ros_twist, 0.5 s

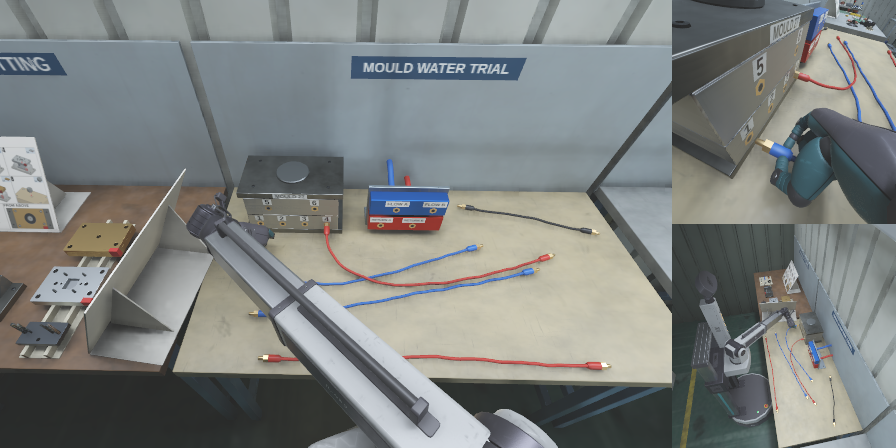R 664 430 37, 43 18 -89, 5 -98 -17, 0, tips 18 36 105, 19 61 104, 7 32 69, -8 28 64, -17 31 56. Base. Camera 32 175 822, 66 1 -75, 2 -100 0

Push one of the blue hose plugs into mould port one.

twist: {linear: {x: 0.011, y: 0.001, z: 0.001}, angular: {x: 0.00, y: 0.01, z: 0.00}}
gripper: {position: 0.000}
thumb: {thumb_x: 0.000, thumb_y: 0.000, thumb_z: 0.000}
index: {index_x: 0.000, index_y: 0.000, index_z: 0.000}
middle: {middle_x: 0.000, middle_y: 0.000, middle_z: 0.000}
ring: {ring_x: 0.000, ring_y: 0.000, ring_z: 0.000}
little: {little_x: 0.000, little_y: 0.000, little_z: 0.000}
cmd_vel: {linear: {x: 0.000, y: 0.000}, angular: {z: 0.000}}
